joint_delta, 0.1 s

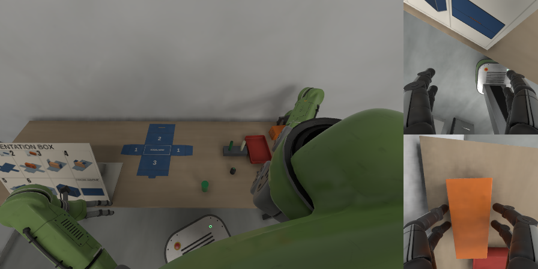R joints 61 23 46 22 144 111 -77, 340 -674 36, 0 0 -100, -94 35 0, 80, tips 18 -48 147, 18 48 146, -18 48 147, -18 -48 146. L joints 23 -37 62 93 105 165 172, 348 311 89, 0 0 -100, 0 -100 0, 126, tips 18 74 147, 18 -74 147, -18 -74 147, -18 74 147. Torso joints 714. Base. Camera 96 -34 749, 50 -25 -83, -45 -89 0

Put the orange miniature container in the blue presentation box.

R499496497505504493504501i500500500m500500500r500499500 B500500500
